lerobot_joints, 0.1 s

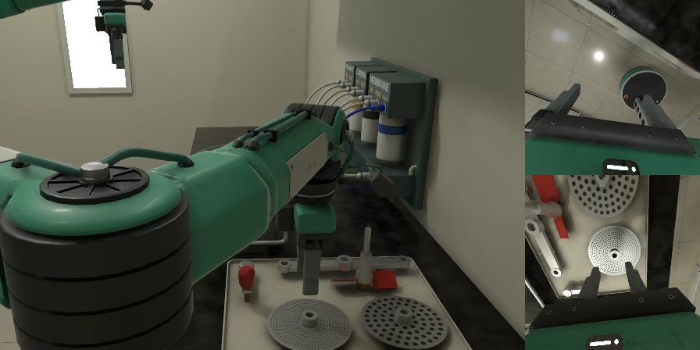R joints 90 59 -91 106 90 -88 64, 564 -329 93, 0 1 -100, -30 -95 -1, 44. L joints 6 109 14 114 116 -100 28, 407 474 312, 0 0 -100, 0 -100 0, 110. Torso joints 602. Base. Camera 290 -846 453, 35 87 -34, 93 -37 0
{"right_j1.pos": 89.9, "right_j2.pos": 59.4, "right_j3.pos": -91.3, "right_j4.pos": 105.6, "right_j5.pos": 89.8, "right_j6.pos": -88.3, "right_j7.pos": 63.6, "right_grip.pos": 40, "left_j1.pos": 6.3, "left_j2.pos": 108.6, "left_j3.pos": 14.4, "left_j4.pos": 114.1, "left_j5.pos": 115.8, "left_j6.pos": -100.4, "left_j7.pos": 27.8, "left_grip.pos": 100, "t1.pos": 602.5, "forward.pos": 0.0, "left.pos": 0.0, "turn_left.pos": 0.0}

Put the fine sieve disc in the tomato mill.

{"right_j1.pos": 89.1, "right_j2.pos": 59.8, "right_j3.pos": -91.6, "right_j4.pos": 105.5, "right_j5.pos": 89.0, "right_j6.pos": -87.5, "right_j7.pos": 63.0, "right_grip.pos": 40, "left_j1.pos": 6.3, "left_j2.pos": 108.6, "left_j3.pos": 14.4, "left_j4.pos": 114.1, "left_j5.pos": 115.8, "left_j6.pos": -100.4, "left_j7.pos": 27.8, "left_grip.pos": 100, "t1.pos": 602.5, "forward.pos": 0.0, "left.pos": 0.1, "turn_left.pos": 0.0}
